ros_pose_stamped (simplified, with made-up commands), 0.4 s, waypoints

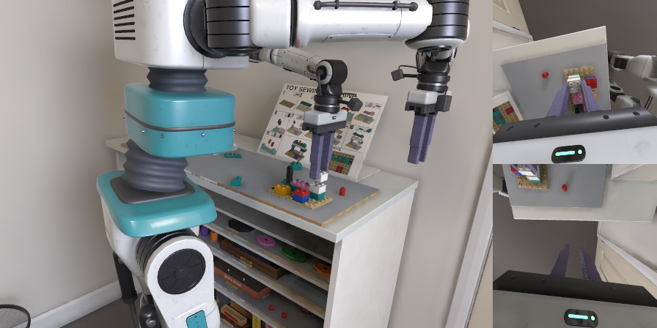R 577 -241 154, -1 0 -100, 99 17 0, 26. L 399 -88 88, 0 0 -100, -97 -25 0, 31. Base. Camera -243 -771 395, 50 81 -30, 86 -51 5
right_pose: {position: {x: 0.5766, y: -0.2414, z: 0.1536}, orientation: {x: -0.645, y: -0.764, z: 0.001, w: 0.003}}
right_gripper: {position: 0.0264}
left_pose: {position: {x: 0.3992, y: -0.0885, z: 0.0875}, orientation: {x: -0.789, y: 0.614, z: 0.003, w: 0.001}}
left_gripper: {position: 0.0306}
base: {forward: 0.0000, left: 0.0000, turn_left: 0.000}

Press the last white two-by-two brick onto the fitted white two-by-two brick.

right_pose: {position: {x: 0.5764, y: -0.2417, z: 0.1545}, orientation: {x: -0.646, y: -0.764, z: 0.001, w: 0.003}}
left_pose: {position: {x: 0.3992, y: -0.0877, z: 0.0842}, orientation: {x: -0.789, y: 0.614, z: 0.002, w: 0.001}}
left_gripper: {position: 0.0211}
